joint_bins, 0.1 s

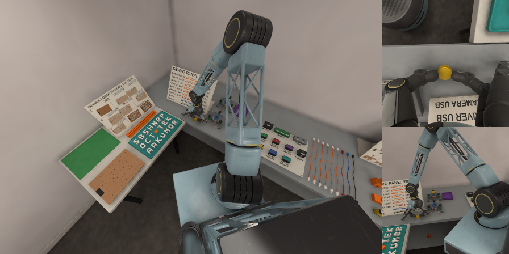R joints 18 46 20 115 -37 25 -7, 644 -14 12, 1 -1 -100, 78 62 0, 26, tips 0 -27 157, 30 120 161, 0 23 159, -30 121 160. Torso joints 503. Base. Camera 10 186 872, 54 -13 -83, -24 -97 0

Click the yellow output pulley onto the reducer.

131 124 131 129 130 131 125 16 128 128 128 128 127 129 128 127 128 128 126 129 128 128 128 128
